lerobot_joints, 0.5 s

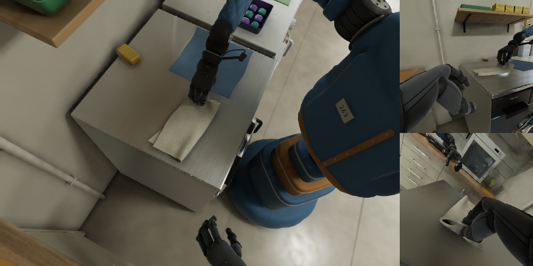R joints 106 73 -123 115 92 -19 -12, 487 -275 902, 14 15 -98, 67 72 20, 0, tips 17 35 124, 24 52 125, 6 50 125, -13 48 121. L joints 63 41 -64 73 130 -51 -38, 571 128 914, -25 -62 -74, -66 67 -34, 42, tips 17 -18 124, 26 -76 124, 6 -76 124, -15 -76 121. Torso joints 340. Camera 694 107 1618, -21 -34 -92, -94 32 9
{"right_j1.pos": 106.4, "right_j2.pos": 73.3, "right_j3.pos": -123.2, "right_j4.pos": 115.2, "right_j5.pos": 91.7, "right_j6.pos": -19.2, "right_j7.pos": -11.9, "right_grip.pos": 0, "right_thumb_x.pos": 17.0, "right_thumb_y.pos": 34.5, "right_thumb_z.pos": 124.5, "right_index_x.pos": 23.9, "right_index_y.pos": 51.7, "right_index_z.pos": 125.3, "right_middle_x.pos": 5.6, "right_middle_y.pos": 50.3, "right_middle_z.pos": 124.9, "right_ring_x.pos": -12.6, "right_ring_y.pos": 47.6, "right_ring_z.pos": 121.3, "left_j1.pos": 62.7, "left_j2.pos": 40.7, "left_j3.pos": -64.4, "left_j4.pos": 73.3, "left_j5.pos": 130.3, "left_j6.pos": -50.9, "left_j7.pos": -38.4, "left_grip.pos": 44, "left_thumb_x.pos": 16.5, "left_thumb_y.pos": -17.8, "left_thumb_z.pos": 123.5, "left_index_x.pos": 26.2, "left_index_y.pos": -75.9, "left_index_z.pos": 124.2, "left_middle_x.pos": 5.6, "left_middle_y.pos": -76.3, "left_middle_z.pos": 124.3, "left_ring_x.pos": -15.2, "left_ring_y.pos": -76.2, "left_ring_z.pos": 121.1, "t1.pos": 339.6}

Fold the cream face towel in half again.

{"right_j1.pos": 106.4, "right_j2.pos": 79.6, "right_j3.pos": -122.0, "right_j4.pos": 117.2, "right_j5.pos": 97.2, "right_j6.pos": -22.8, "right_j7.pos": -20.2, "right_grip.pos": 0, "right_thumb_x.pos": 21.7, "right_thumb_y.pos": 71.3, "right_thumb_z.pos": 106.7, "right_index_x.pos": 22.0, "right_index_y.pos": 29.1, "right_index_z.pos": 114.7, "right_middle_x.pos": 5.6, "right_middle_y.pos": 39.7, "right_middle_z.pos": 119.0, "right_ring_x.pos": -13.0, "right_ring_y.pos": 47.2, "right_ring_z.pos": 121.2, "left_j1.pos": 62.8, "left_j2.pos": 40.7, "left_j3.pos": -64.5, "left_j4.pos": 73.2, "left_j5.pos": 130.3, "left_j6.pos": -51.0, "left_j7.pos": -38.4, "left_grip.pos": 44, "left_thumb_x.pos": 16.6, "left_thumb_y.pos": -17.5, "left_thumb_z.pos": 123.5, "left_index_x.pos": 26.2, "left_index_y.pos": -75.9, "left_index_z.pos": 124.2, "left_middle_x.pos": 5.6, "left_middle_y.pos": -76.4, "left_middle_z.pos": 124.2, "left_ring_x.pos": -15.3, "left_ring_y.pos": -76.2, "left_ring_z.pos": 121.0, "t1.pos": 339.6}
